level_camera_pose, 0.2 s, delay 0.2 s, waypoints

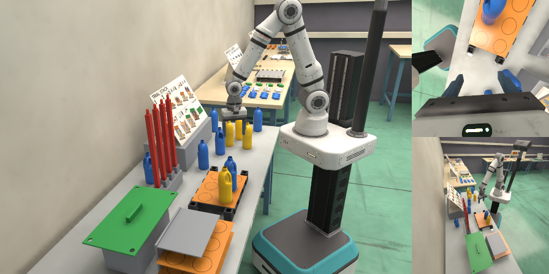R 105 620 1315, 0 100 0, -99 0 -11, 80. Base. Camera 868, -2 43 90, 100 5 0
R526655579500600500401500489080 B500500500

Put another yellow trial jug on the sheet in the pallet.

R527655585500600500400500505080
